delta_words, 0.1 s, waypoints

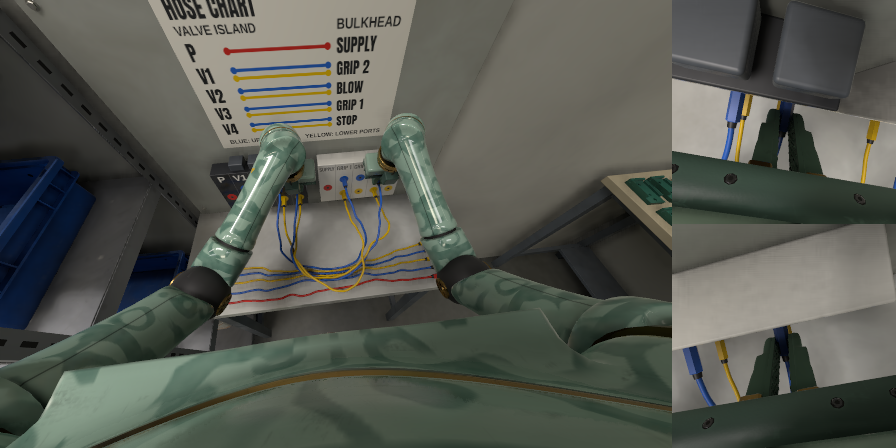R 121 472 448, -5 93 36, 99 0 12, 11. L -109 472 418, -4 93 37, 99 0 12, 11. Base. Camera 634, 0 84 54, 100 0 0

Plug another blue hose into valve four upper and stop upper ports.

R near 1 tipaway 0 close 11 L near 1 tipaway 0 close 11
